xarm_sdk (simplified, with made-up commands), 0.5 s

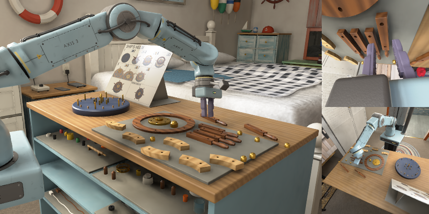R 716 -49 67, -15 -28 -95, 95 21 -21, 27. Base. Camera 95 -767 332, 51 82 -25, 85 -53 1
arm.set_servo_cartesian([715.7, -49.4, 66.5, -167.4, 13.6, 105.3])
arm.set_gripper_position(321)
base.move(0.0, 0.0, 0.0)

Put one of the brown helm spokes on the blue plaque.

arm.set_servo_cartesian([714.8, -45.0, 63.4, -166.3, 14.7, 105.9])
base.move(0.1, 0.1, 0.0)
